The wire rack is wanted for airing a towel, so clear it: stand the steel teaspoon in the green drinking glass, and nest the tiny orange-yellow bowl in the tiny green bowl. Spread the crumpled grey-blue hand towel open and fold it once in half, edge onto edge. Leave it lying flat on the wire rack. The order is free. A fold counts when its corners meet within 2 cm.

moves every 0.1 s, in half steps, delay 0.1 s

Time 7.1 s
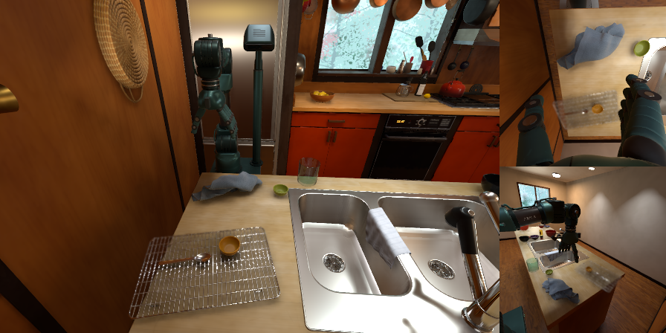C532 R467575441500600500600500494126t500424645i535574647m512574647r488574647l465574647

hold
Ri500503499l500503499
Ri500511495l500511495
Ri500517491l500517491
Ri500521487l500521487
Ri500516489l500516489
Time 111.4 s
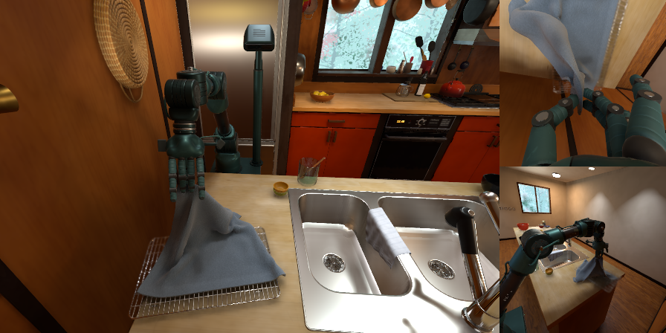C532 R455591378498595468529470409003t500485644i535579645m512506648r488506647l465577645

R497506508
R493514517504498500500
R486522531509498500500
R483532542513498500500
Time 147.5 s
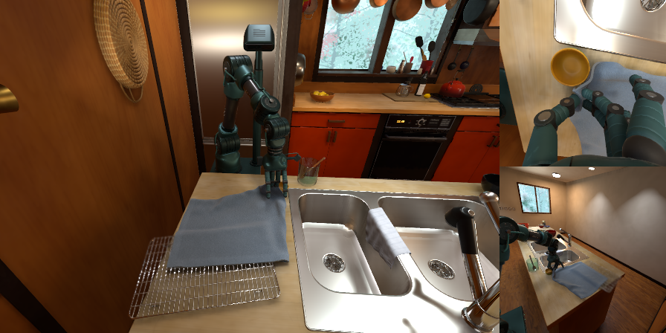C532 R521640444500600500514500401000t500487645i535578645m512505647r488506648l465578645

R473554478
R480534483
R488520488
R495508494
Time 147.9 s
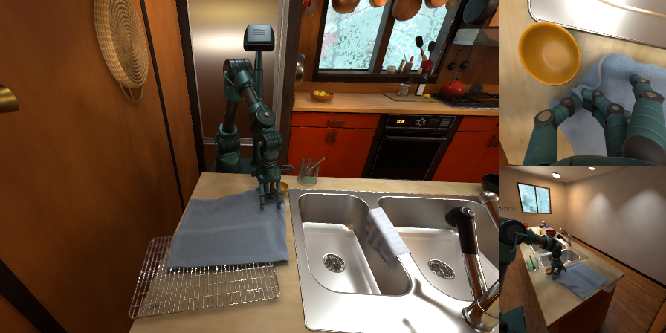C532 R517648440500600500514500401000t500487645i535578645m512505647r488506648l465578645

hold
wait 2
Rt500513494i500502499m500490495r500489494l500502499
Rt500505497i500512494m500500498r500499497l500511494
Rt500495499i500514492m500510500r500509499l500516491
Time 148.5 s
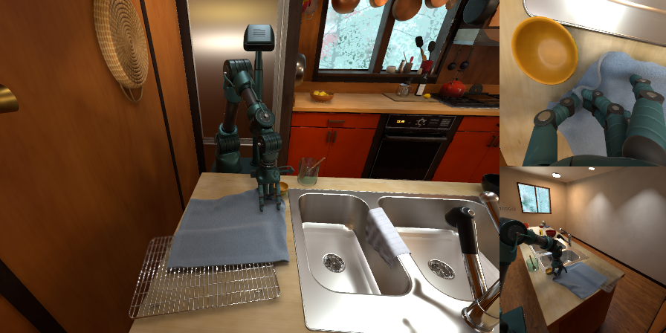C532 R517648440500600500514500401001t500487645i535581644m512506647r488507648l465580644

Rt500491500i500517489m500513500r500512499l500519488
Rt500490500i500513491m500513500r500512499l500516489
Ri500510492m500507500r500507500
Rt500496500i500506495l500505496
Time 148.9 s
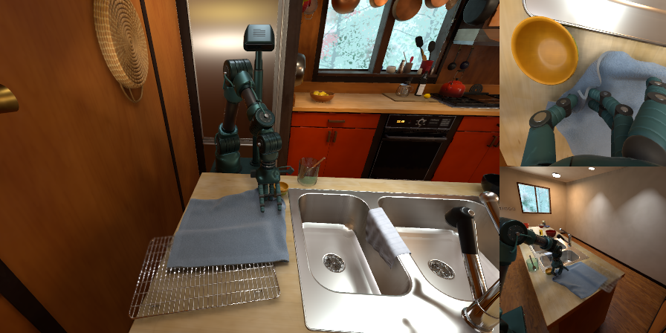C532 R517648440500600500514500401021t500480644i535599632m512519647r488519646l465601630

Rt500499500
R500494500t500496500m500503500r500503500
R500482500t500493500i500501499m500507500r500506500
R498462501r500506500
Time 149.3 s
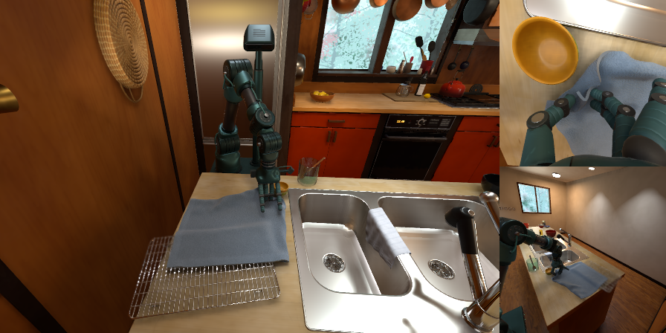C532 R517647440500600500514500401027t500477644i535602629m512522647r488522646l465603629

R496442497497500499500
R485434483495502498500
R468442462492504497500
R449454438489506496500
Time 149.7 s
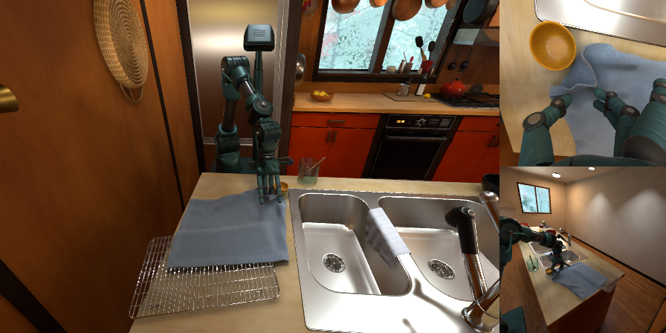C532 R513635436501600496512496401036t500472644i535602629m512526647r488526647l465603629

R436472420487506495500
R429486410484506495500
R426496405480508496500
R425500403479508497500
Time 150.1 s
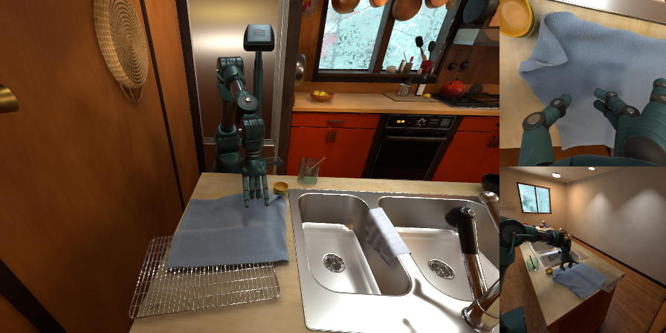C532 R499631418504599485507485401036t500472644i535602629m512526647r488526647l465603629

R426502405479508497500
R424500406479508499500
R426500405479508499500
R428500404479508499500
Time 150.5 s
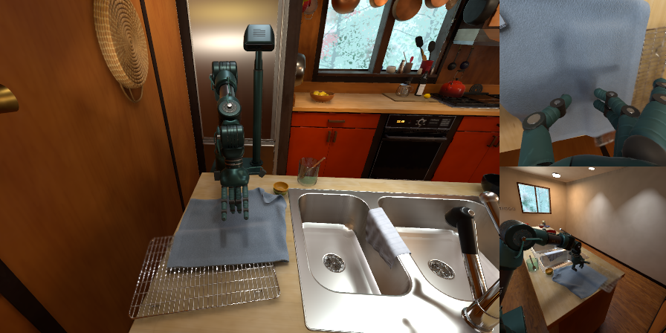C532 R484631398504596472501472404036t500472644i535602629m512526647r488526647l465603629

R428502404480510501500
R426502405479510503500
R426502405479508503500
R429504406479508503500
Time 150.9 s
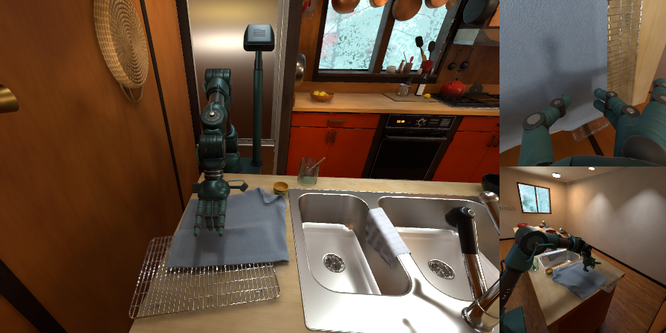C532 R468631378501591459496459409036t500472644i535602629m512526647r488526647l465603629

R428514404478508504500
R435526414480508505500
R444538427484508504500
R462542445487506504500
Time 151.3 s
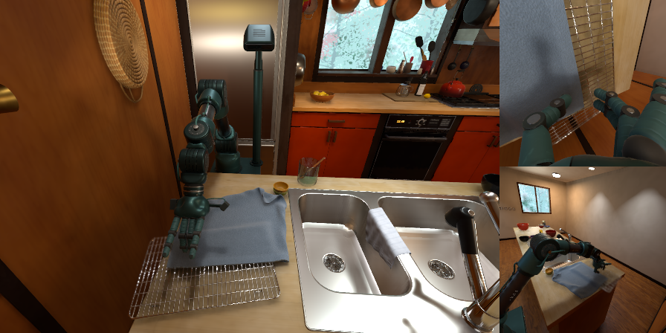C532 R454635359496585448492448415036t500472644i535602629m512526647r488526647l465603629

R475542468
R490532485
R497520495
R502510499498500501500
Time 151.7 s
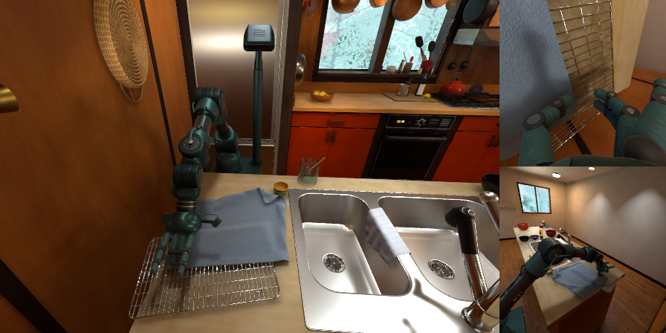C532 R450642355494583445492445417036t500472644i535602629m512526647r488526647l465603629

hold
hold
hold
R496502493
R493502486t500498501
